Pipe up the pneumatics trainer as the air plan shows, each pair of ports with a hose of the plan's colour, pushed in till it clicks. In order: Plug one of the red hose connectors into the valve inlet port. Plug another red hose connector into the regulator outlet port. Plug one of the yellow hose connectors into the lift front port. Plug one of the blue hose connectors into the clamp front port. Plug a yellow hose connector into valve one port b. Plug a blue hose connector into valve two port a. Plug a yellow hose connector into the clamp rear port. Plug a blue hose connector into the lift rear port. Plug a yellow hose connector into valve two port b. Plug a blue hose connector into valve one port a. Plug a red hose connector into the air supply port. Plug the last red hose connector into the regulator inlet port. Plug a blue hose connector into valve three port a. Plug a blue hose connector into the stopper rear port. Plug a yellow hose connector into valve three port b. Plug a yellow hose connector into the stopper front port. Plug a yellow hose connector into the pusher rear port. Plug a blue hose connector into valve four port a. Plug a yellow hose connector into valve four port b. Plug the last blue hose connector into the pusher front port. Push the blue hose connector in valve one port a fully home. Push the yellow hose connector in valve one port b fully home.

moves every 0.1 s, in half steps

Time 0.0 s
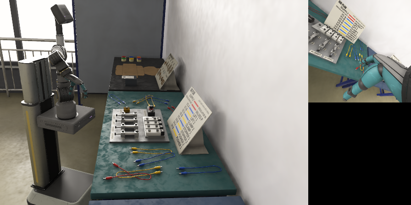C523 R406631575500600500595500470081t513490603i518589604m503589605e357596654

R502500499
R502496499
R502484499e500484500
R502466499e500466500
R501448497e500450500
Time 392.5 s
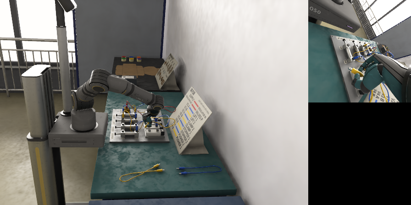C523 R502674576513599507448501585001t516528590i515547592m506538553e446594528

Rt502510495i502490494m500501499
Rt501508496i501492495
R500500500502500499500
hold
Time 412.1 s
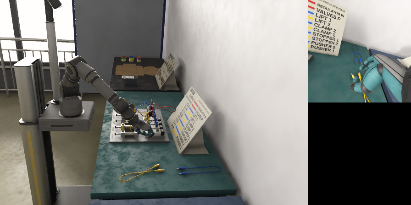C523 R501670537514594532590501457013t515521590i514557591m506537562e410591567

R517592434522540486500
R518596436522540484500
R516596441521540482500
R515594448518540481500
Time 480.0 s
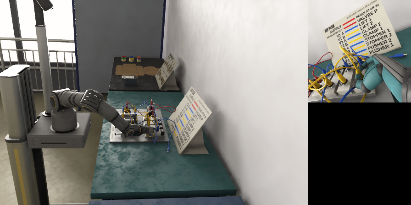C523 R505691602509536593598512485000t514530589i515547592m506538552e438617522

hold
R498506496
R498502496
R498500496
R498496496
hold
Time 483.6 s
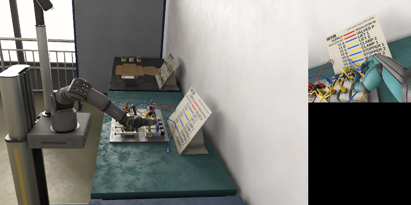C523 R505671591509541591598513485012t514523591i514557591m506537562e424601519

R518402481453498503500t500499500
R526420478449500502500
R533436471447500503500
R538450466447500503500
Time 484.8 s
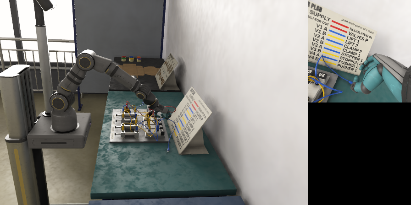C523 R522661572502595532598504482013t514522590i514557591m506537562e426580561

R547588456445496504500e564558590
R543600462446496506500e566572598
R536610467446496506500e562588604
R532616473446494506500e556602606
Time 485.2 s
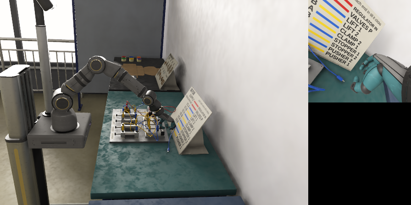C523 R529675565499600505599502483013t514522590i514557591m506537562e436590575

R524616479450494504500e546610604
R516610487456494504500e535612594
R509598492468496503500e525600574
R504584494479498502500
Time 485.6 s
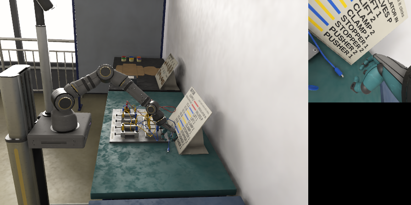C523 R533692562497598481599501486013t514522590i514557591m506537562e442606589

R500558496
R498534496
R498514496497500499500
hold
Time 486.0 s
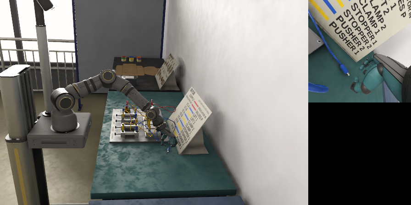C523 R533699562496597476599501486013t514522590i514557591m506537562e444612593

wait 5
R501500497
hold
hold
hold
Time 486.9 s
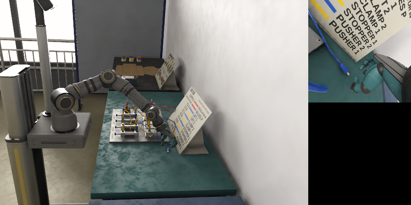C523 R533699561496597476599500486013t514522590i514557591m506537562e444613593

R503514518e499518513
R504526535502498499500e498536527
R506538545e496546532
R506540539502496499500e499550529
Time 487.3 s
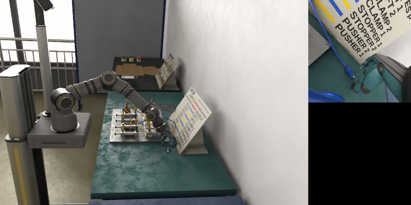C523 R534703566497597476599500487013t514522590i514557591m506537562e443617595

R504540524e502544519
R502538510e500540515
R501528502e501528508
hold
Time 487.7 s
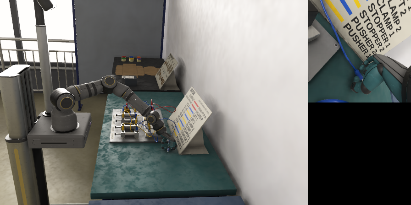C523 R534708568497597477599500488013t514522590i514557591m506537562e443623598

hold
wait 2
Rt500503500i500498501
Rt501505500i501496501
hold
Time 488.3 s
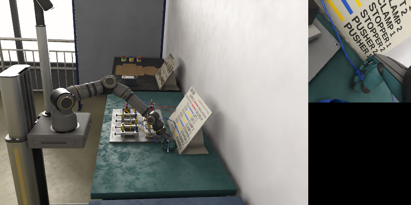C523 R534709568497597477599500488010t514524591i514556592m506537562e443624598

Ri500495500
Ri500495500
Rt500501500i500495500
Rt500502500i501495500
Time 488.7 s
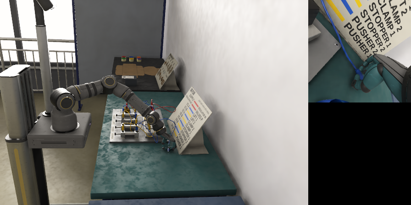C523 R534709568497597477599500488004t515527591i515550591m506537562e443624598

Rt500498500i500500501
Rt500504497i501495497m500500499
Rt501511494i502490494m500500497
Rt502516491i503486491
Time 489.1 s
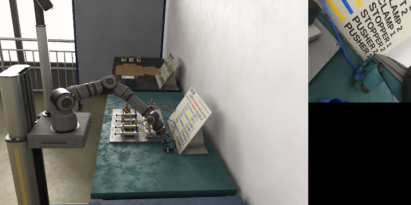C523 R534709568497597477599500488002t515528590i516548590m506537561e443624598

Rt502514493m500500497
Rt501511495i501490495m500500497
Rt500506498i501494498
Rm500500497
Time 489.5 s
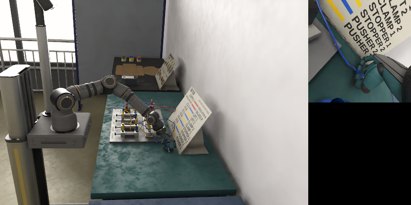C523 R534709568497597477599500488000t514529589i520547590m506537557e443624598

Rt502508497i497493497
Rt502507497i499493497m500500498
Rt502506497i500494497m500500498
Rm500500498
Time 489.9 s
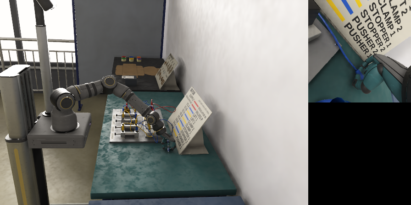C523 R534709568497597477599500488001t515528590i515547591m506537555e443624598

Rm500501498
R499496498
R499468498t501507497
R498436501502500499500
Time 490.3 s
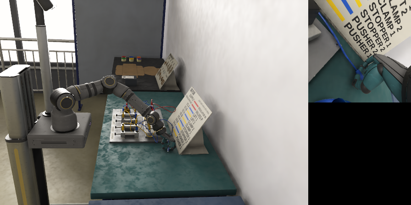C523 R534708568497597477599500488002t515528590i516547591m506538553e443623598

R493396503504502500500
R485372506511504500500
R477360508523506497500
R471360508535510496500t501509496i501493496e456382473
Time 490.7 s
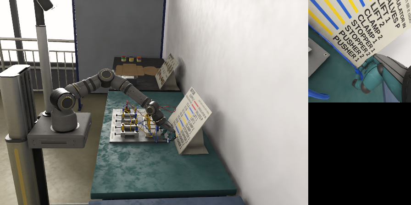C523 R532691569498598481599500487002t515528590i516547591m506538553e439612600

R463366511545512494500t502510495i502491495
R458374514549514492500t502512494i502490494
R455384517551514491500t502513493i503489493
R452392520553514491500t502514493i502487492
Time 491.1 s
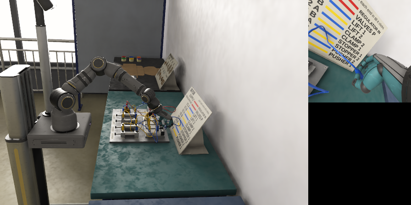C523 R527671572502600505598499480001t516529590i517547591m506538553e431594593

R450402521552512489500t502515492i502486491
R450410521552512489500t501516492
R450420521551514487500
R450428521551514487500
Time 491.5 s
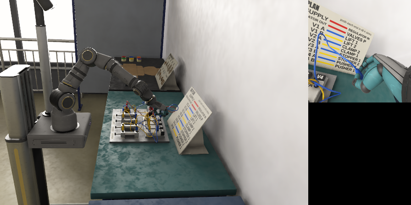C523 R519656576509594532596500473000t515529590i516547591m506538553e420581585

R452440520550514485500
R455450517548512486500t502514493i503486492
R459460515548512484500t502513494i503487493
R464470513548512484500t502510495i502489494
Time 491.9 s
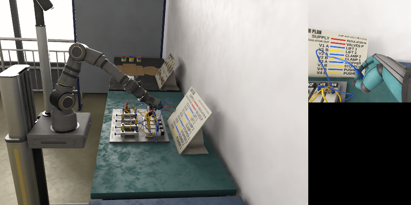C523 R512648580520582554594500466001t515529590i515547591m506538553e410574575

R472480510545512483500t501510495i502490494
R479488507543512484500t501507497i502493496
R486496504535510485500i500493496
R492500501528508488500
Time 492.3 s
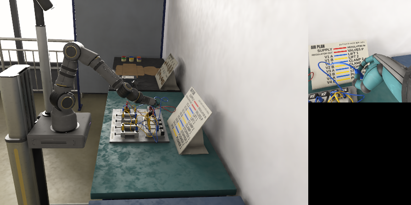C523 R509645583530565570592500460001t515529590i517547592m506538553e407572570

R497500499518506492500
hold
hold
hold
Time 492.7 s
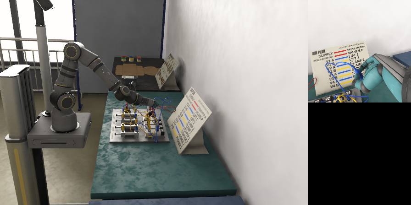C523 R508644583534559574591500458002t516528591i515547591m506538553e407572570

hold
hold
hold
hold
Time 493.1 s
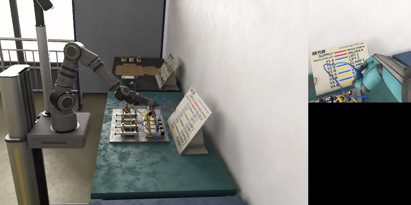C523 R508644583534559574591501458002t516528591i515547591m506538553e407572570

hold
B495501500
B482502500
B467503500
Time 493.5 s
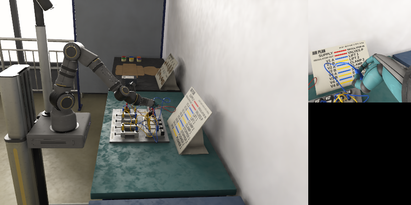C523 R507645583533559574591501458002t516528591i515547591m506538553e404572571

B458504499
B461504499
B475503500
hold
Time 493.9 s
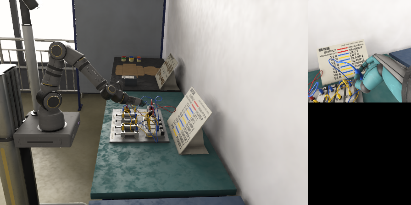C523 R490644583534558574591500458002t516528591i515547591m506538553e390572571

hold
hold
hold
hold
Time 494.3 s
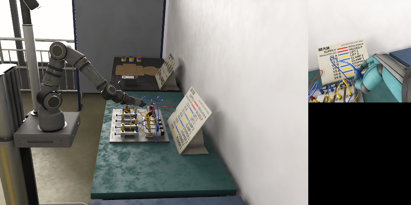C523 R491644583534559574591501458002t516528591i515547591m506538553e390572571

hold
hold
hold
hold
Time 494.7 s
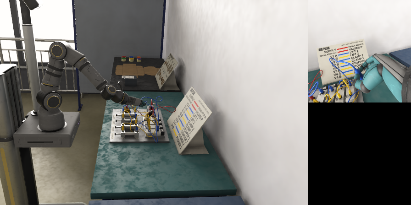C523 R491644583534559574591501458002t516528591i515547591m506538553e390572571

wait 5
R498498501504508498500
R494498507508518494500
R487500516514530492500
R478504529517536488500
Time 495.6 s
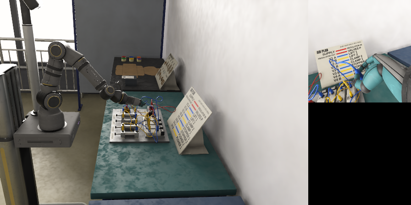C523 R490644584540555573588500452002t516528591i515547591m506538553e388571570

R468512542519540488500
R459520552519544488500
R452530562519546488500
R447538568516546487500
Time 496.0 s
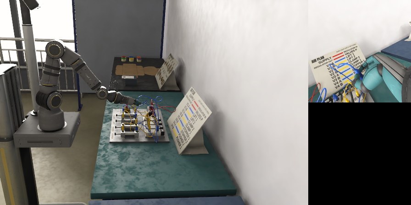C523 R486646592559544568575500434002t516528590i515547591m506538553e384571571

R442548573513548486500
R439554576513548484500t500509496i502491495
R440562578512548482500t500511495i502490494
R440570578511546480500t501512494i503488493e487572653
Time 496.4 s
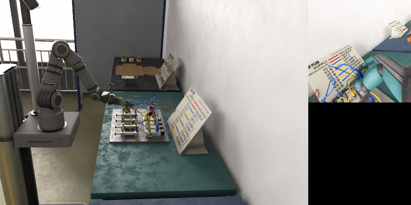C523 R478652602575536556560500420002t515529590i516547591m506538553e384574586

R442580577510546478500t502514492i502487491
R444590574510546478500t503515491i502486490
R452598566510544478500t502516491i503485490
R458604555509542481500t502514493i503487492
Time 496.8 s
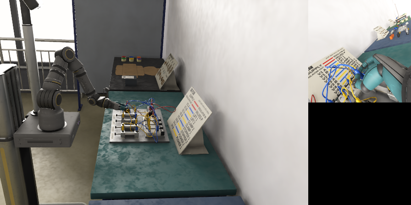C523 R469665615591522536537499407001t515529590i516547591m506538553e382589609

R467602540506538482500t501510495i502490494
R475598528505532487500t501506497i501493496
R485588515502522490500
R491574508t501507497
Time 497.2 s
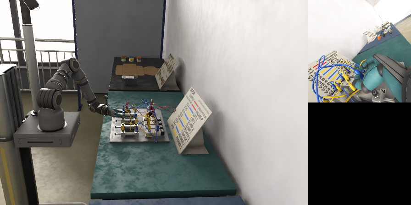C523 R465680620597513519519500402002t515528590i516547591m506538553e384606621

R497550503i501493497
hold
hold
R500502500501500502500
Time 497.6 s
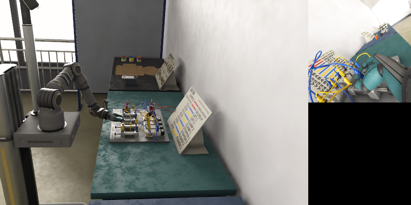C523 R464686621598512517517500401002t515528590i515547592m506538553e385613623

R501500497
hold
hold
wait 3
R504506498
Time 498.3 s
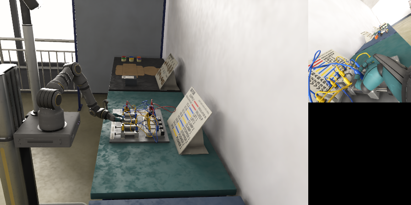C523 R464686621598513517517500401002t515528590i515547592m506538553e386612623

R508512499
R508512499
R506508498
hold
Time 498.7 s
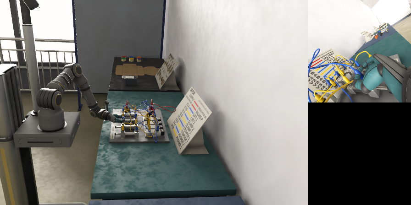C523 R465688621598513517517500401002t515528590i515547592m506538553e386614624

hold
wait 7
R502498499501500506500
R504498498502502514500
R504498498504502520500
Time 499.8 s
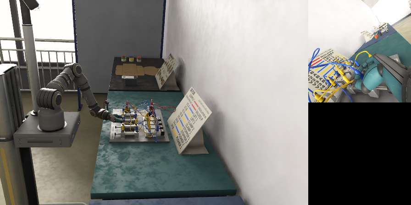C523 R465688621597515517517500401002t515528590i515547592m506538553e387613623

R504500498504502520500
R502498499502500514500
hold
hold
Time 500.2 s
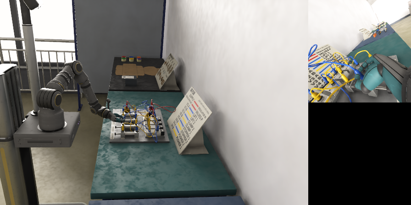C523 R466688621596523516516503401002t515528590i515547592m506538553e388609621

R501500497501500502500
hold
hold
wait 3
R501500497500502500500
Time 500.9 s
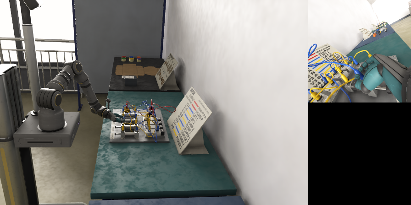C523 R466688621596524516516504401002t515528590i515547592m506538553e388608621

hold
R499504498
R499504498
R499506498
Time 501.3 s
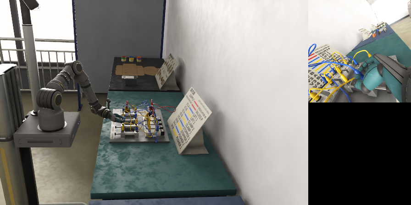C523 R466689620596524515515503401002t515528590i515547592m506538553e388609621

Rt502507497i502493495
R499506498
Re493506505
R499504498
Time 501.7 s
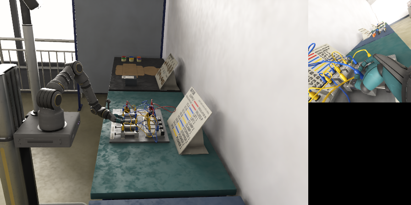C523 R465690620596524515515503401002t516528590i517547591m506538553e388610622

R499504498
R501502497
hold
hold
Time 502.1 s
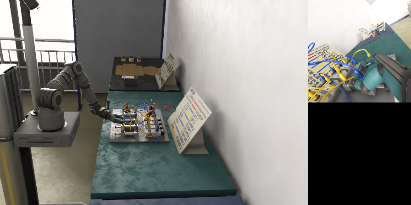C523 R465690620596524515515503401002t516528590i517547591m506538553e387610622

R501502497
R499504498
R497504497
R493502499t501510496i500491495
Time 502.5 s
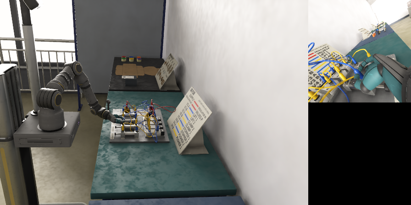C523 R465690620596524515515503401002t516528590i517547591m506538553e387610622

R488502498t501511495i501490494
R488502498t501513494i501489493
R490502498t501514493i502487491
R493502499t502515492i503486490
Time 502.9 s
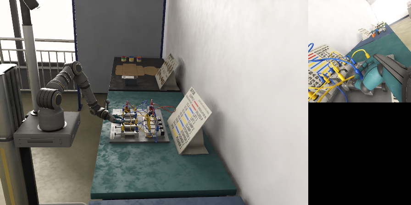C523 R464690620596524515515503401001t516529590i516547591m506538553e387610622

Rt502516492i503485489
hold
hold
R500504500t503518490i504482486
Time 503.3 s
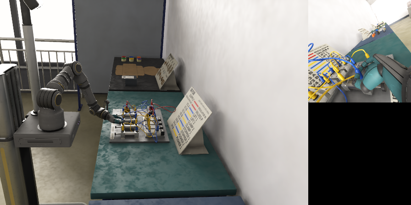C523 R464690620596524515515503401001t516529590i516547591m506538553e387610622

R500508500t503519489
R500510500
R499512503
R497514503
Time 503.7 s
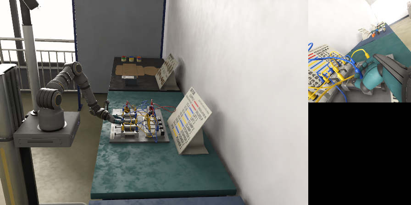C523 R464691620596523515515503401000t517530590i516547591m506538553e387611623

R497516503
hold
hold
hold
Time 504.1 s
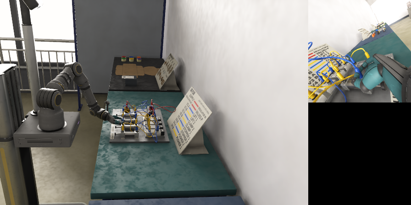C523 R464692620596523515515503401000t518530590i516547591m506538553e387612623

R497510503t500518490i505481485
hold
hold
R497512503
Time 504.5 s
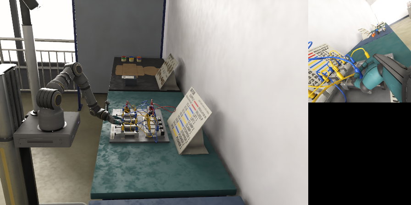C523 R464692620596523515515503401000t518530590i515547592m506538553e387612623

hold
R496510502
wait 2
R496502502
R496498502
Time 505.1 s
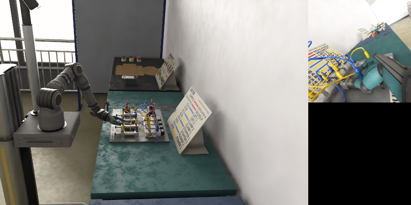C523 R464693620596523515515503401000t518530590i515547592m506538553e387612623

R496494502
R496492502
R498492501
hold
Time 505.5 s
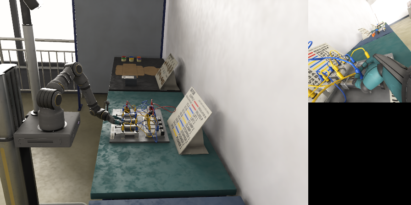C523 R464692620596524515515503401000t516530590i515547592m506538553e387611623

hold
Rt502517490i505480483
hold
hold
R499498498
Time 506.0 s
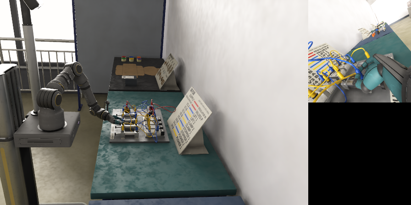C523 R464692620596524515515503401000t515530590i515547592m506538553e387611623

hold
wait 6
Rt502513494i504485489
Rt501504498i501495497
R497496499t500499500i500501500
